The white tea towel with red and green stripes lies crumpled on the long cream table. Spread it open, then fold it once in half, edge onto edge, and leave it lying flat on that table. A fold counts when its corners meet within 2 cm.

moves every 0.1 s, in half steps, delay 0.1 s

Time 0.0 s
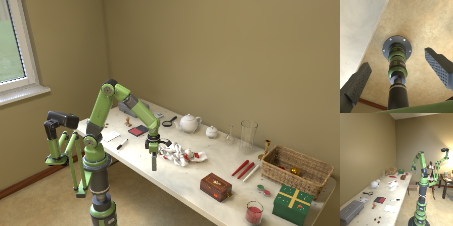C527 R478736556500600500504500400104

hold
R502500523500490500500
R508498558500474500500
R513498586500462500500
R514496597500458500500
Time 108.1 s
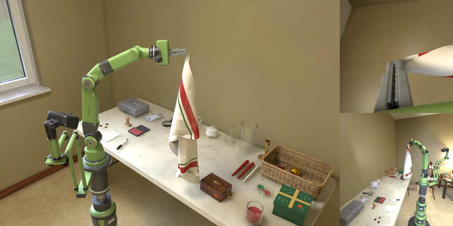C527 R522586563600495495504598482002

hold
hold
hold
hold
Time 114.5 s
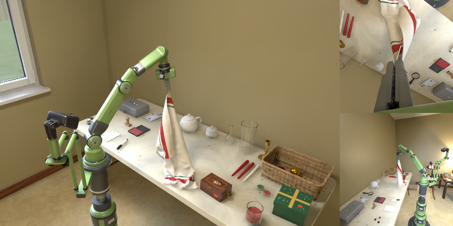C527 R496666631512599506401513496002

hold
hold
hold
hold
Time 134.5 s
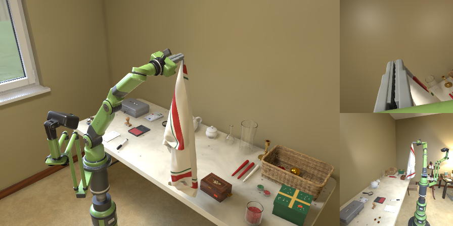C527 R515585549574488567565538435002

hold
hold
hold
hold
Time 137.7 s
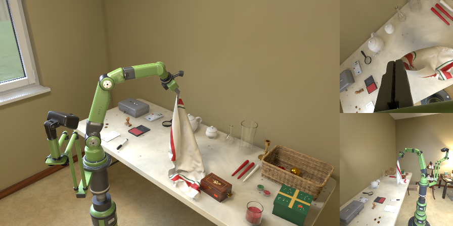C527 R512664626545577546544526414002

hold
hold
hold
hold
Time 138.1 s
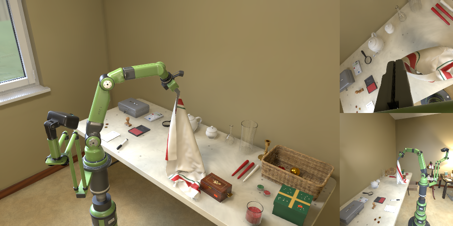C527 R512664626545577546545526414002

hold
hold
R495534534493502504500
R493566566487502509500
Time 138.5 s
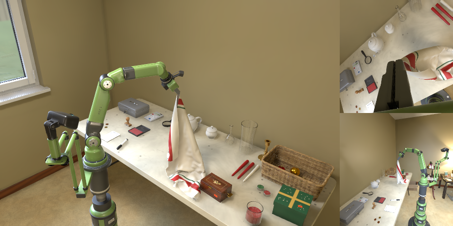C527 R512664627545577546544526414002

R492588587484502512500
R490584584484502512500
R488584584484502512500
R487586583484504512500
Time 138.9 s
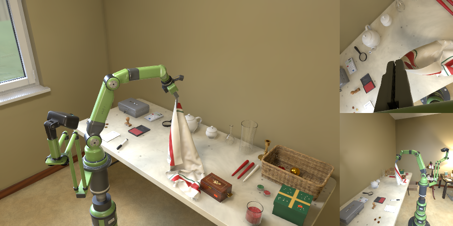C527 R511679641539584538542521411002

R485586583484506514500
R483586580484508514500
R482586578486510515500
R478590577485512517500
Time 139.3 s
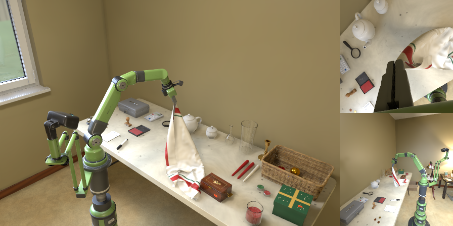C527 R507698659532592525535513407002

R478590577485512517500
R478586575485512517500
R480576567488512515500
R484568560488510513500
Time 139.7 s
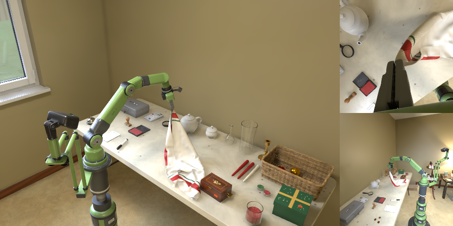C527 R503713673523596514527508404002

R487556550491508510500
R490536530494504507500
hold
hold
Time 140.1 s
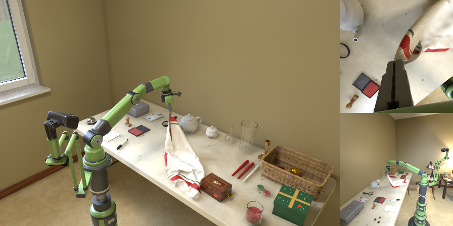C527 R500725682516598506521503402002

hold
hold
hold
hold
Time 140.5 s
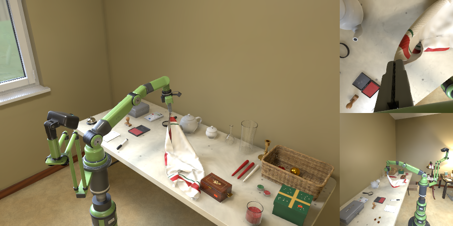C527 R500725682516598506521503402002

hold
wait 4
R496518514504514501500
R491538527509528504500
R487548536511538507500
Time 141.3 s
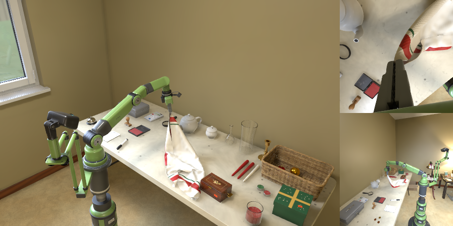C527 R500728685516598508513506401002

R485546535513538505500
R485544535513538505500
R485542533513538505500
R485542535513536505500
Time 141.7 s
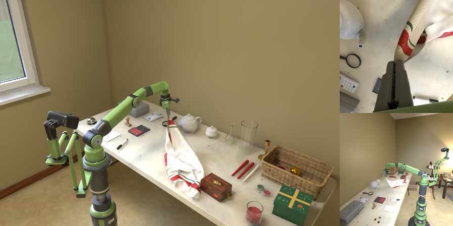C527 R497737692514598512486514402002

R480544536513536505500
R480546538513538507500
R479544540515538506500
R479546542515536506500
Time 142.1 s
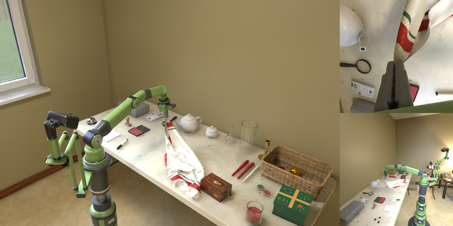C527 R493745698513598516464520409002

R478546544515536506500
R480550546517536506500
R477550548517534506500
R474554551519534507500
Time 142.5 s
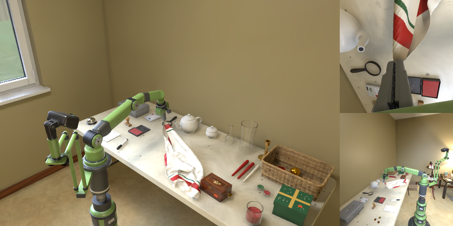C527 R488756708514596524440528425002

R476556554521534506500
R478558552523532506500
R481560551523532506500
R483560549523532506500
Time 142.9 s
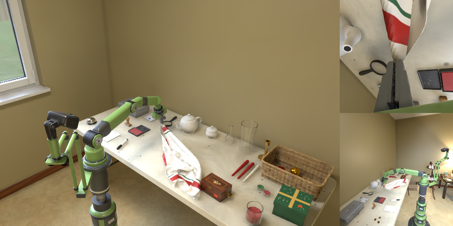C527 R484767718517593534424534445002

R483560551524532504500
R484560547526532505500
R481560549525532507500
R484560547523532506500
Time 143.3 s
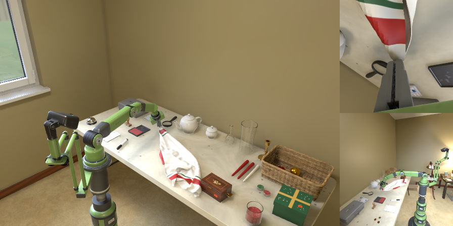C527 R480779728522587544413538469002

R484558545521530506500
R490538529515518504500
hold
hold
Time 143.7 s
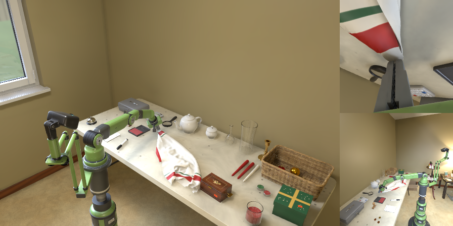C527 R478787734526583550408537486002

hold
hold
R502502501500500500518
R502498499
R500474494
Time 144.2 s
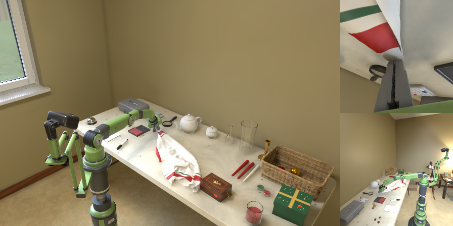C527 R478787734526583550408537486005

R497442487
R495424478498502501530
R497418456493504504500
R499418434486504507500
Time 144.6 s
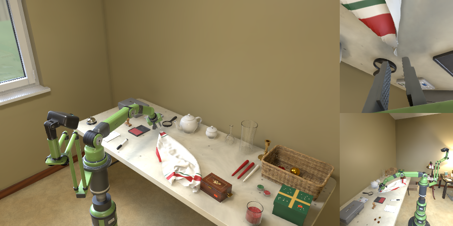C527 R478776731526583549408537486033

R505428410479506511500
R509444395476508514500
R511452387473510516500
R511454385473510516500
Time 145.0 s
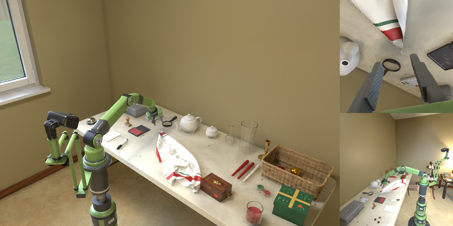C527 R479763713521590537405528486050

R513454386471508515500
R514458384473508516510
R518466385478508515500
R520476383480508511500
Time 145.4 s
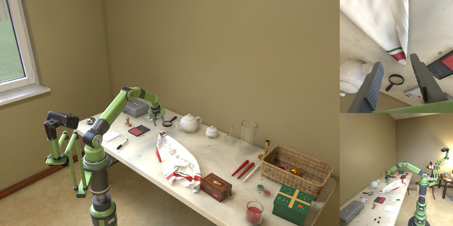C527 R481754690514597520402516488050

R525486380485508509500
R528496383490508506500
R530500384492508506500
R530500386495506505500
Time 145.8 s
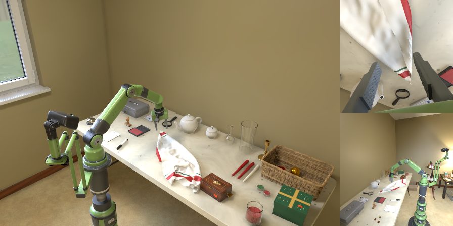C527 R486751667509599511401510492060

R530500384495506505500
R530500386495506505500
R528500385493508504500
R528500385493508504500
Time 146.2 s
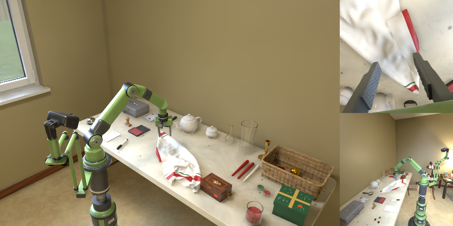C527 R492751644506600508400507496060

R528500383495506505500
R530500386495506505500
R530500386495506505500
R528500385493506504500
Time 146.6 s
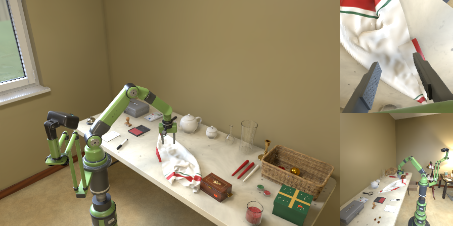C527 R498751621503600504400503501060

R528500385493506504500
R527500397495506505500
R517500434
hold
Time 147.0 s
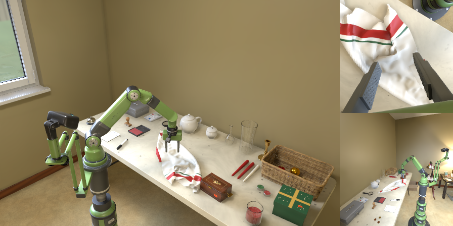C527 R504751600500600501400500505060

R501500498498500499500
hold
R500500500498500499476
R498524485500498500500
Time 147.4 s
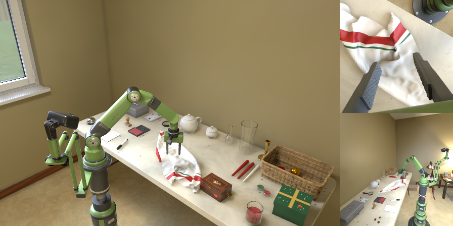C527 R504751599500600500400500505060

R495560464500496500500
R491588446500494500500
R490594442500492500500
R491596440500492500500
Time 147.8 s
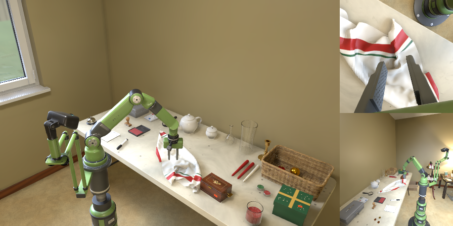C527 R503763591500600500400500502036

R490594442500494500500
R490588452500494500500
R494580467
R498568483
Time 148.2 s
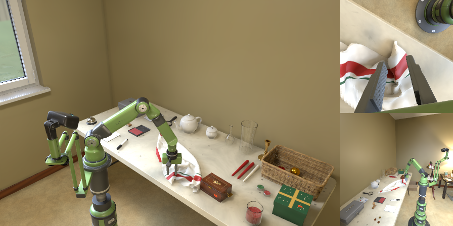C527 R501780581500600500400500498036

R500556492
R499546498
R500536500501500498493
R500524500
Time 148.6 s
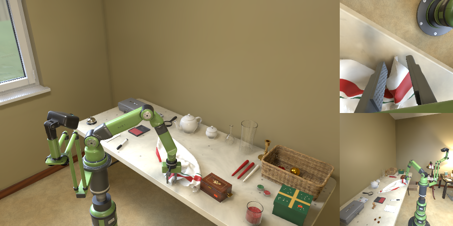C527 R501793579500600500400500497036

R500514500500500500486
R502508501
R502506501500500500489
R500506500
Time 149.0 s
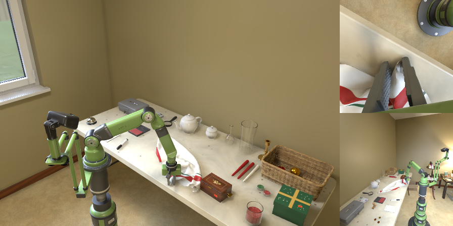C527 R501795579500600500400500497019

R500504500500500500493
R498506499
hold
R500504500500500500495
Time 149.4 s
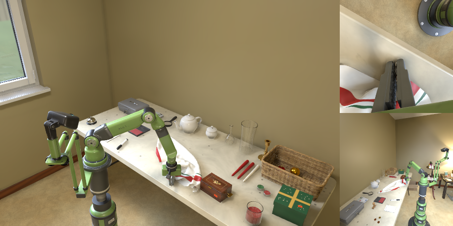C527 R501796579500600500400500497006

hold
hold
hold
hold
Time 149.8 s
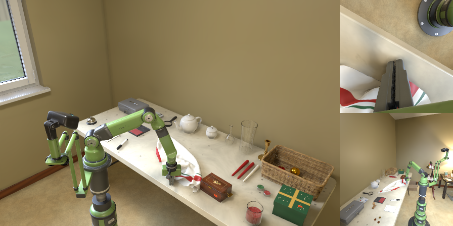C527 R501796579500600500400500497002

hold
R507460506
R513420512500502500500
R518392517500504500500
R518394517500506500500
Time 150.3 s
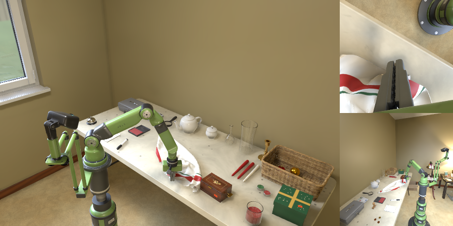C527 R503783581500600500400500498002

R525396521501506498500
R532400527501508498500
R541404533501510498500
R548410537503514497500
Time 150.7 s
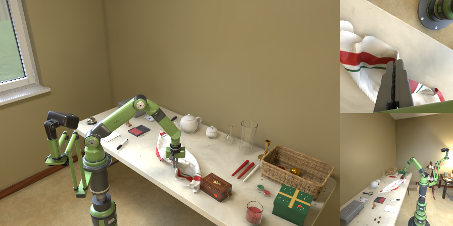C527 R509763586502600500400502504002

R554414539503514495500
R555416541503514495500
R557416542502514494500
R557418542502514494500
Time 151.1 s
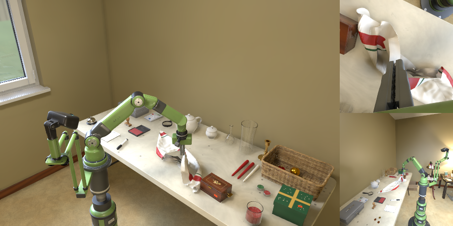C527 R520746594505600502401505513002

R559416542503516495500
R554422539503514495500
R535450526
R514480510501504498500
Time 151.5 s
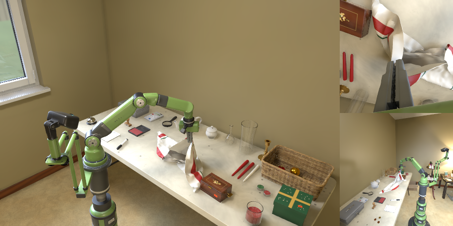C527 R530731601509600502403508522002

hold
hold
hold
hold
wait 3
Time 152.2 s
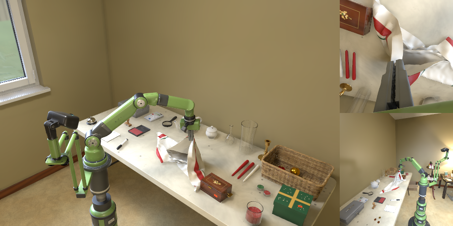C527 R530731602509600503403508523002

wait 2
R544498528504500485500
R589496554508500469500
R610494568513500460500
R611492564513500458500
R610492562514500456500
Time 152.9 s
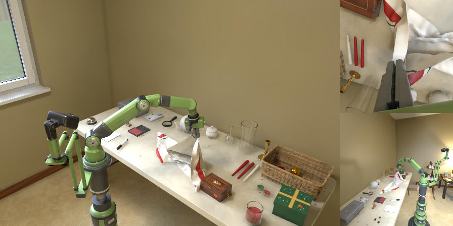C527 R543731610524597507405522523002

R610494560514500456500
R608502555514500456500
R601516549511498457500
R590538542511498457500
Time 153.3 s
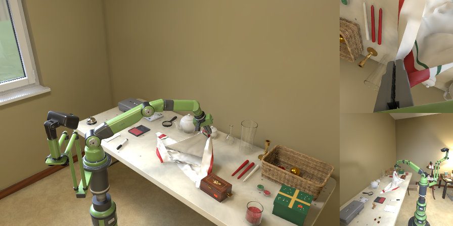C527 R567730622553583516416548526002

R582556536509498457500
R573572527509496457500
R567584522507496458500
R544600505502496469500
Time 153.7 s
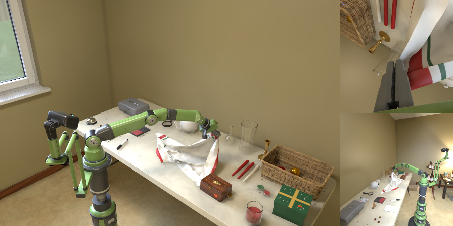C527 R582742629573565522432568528002

R517610490496496484500
R489614472490496506500
R465614460486496521500
R452614454484496529500
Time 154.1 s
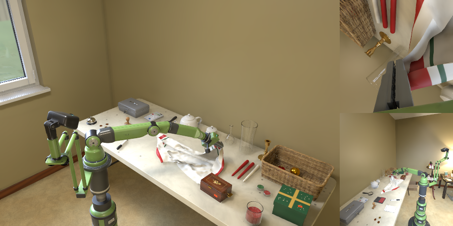C527 R584763626576561521436573524002

R451608458484498529500
R468570471489498520500
R487528488494500509500
hold
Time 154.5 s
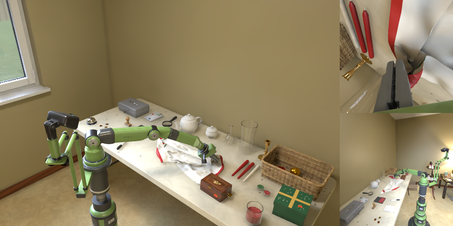C527 R577781619565574517424563516002

hold
R500498500
hold
hold
